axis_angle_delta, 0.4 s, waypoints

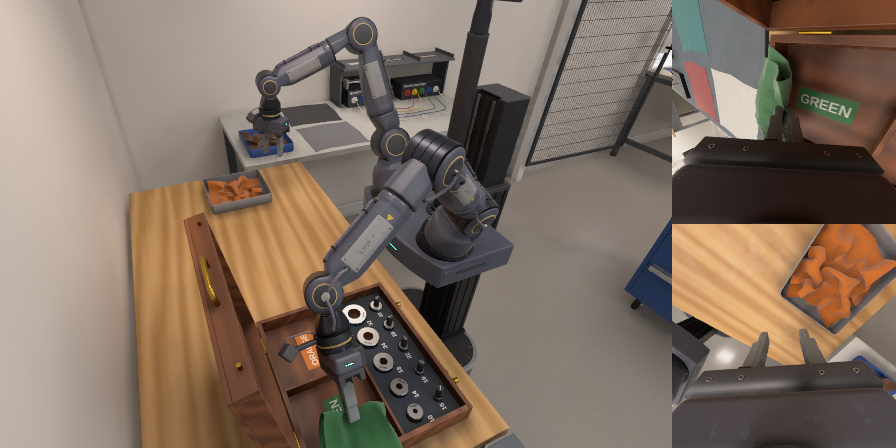R 419 -357 180, 0 0 -100, 65 -76 0, 44. L 539 504 84, 0 60 -80, 1 -80 -60, 4. Base. Camera 723 814 772, -34 -73 -60, -91 41 2

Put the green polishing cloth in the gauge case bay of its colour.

right position: 0.0 0.0 0.0; rotation: -0.05 -1.00 0.06 0.1
left position: 0.0 -3.3 -2.2; rotation: 1.00 0.00 0.01 4.2; gripper: 0.6
base: 0.0 0.0 0.0
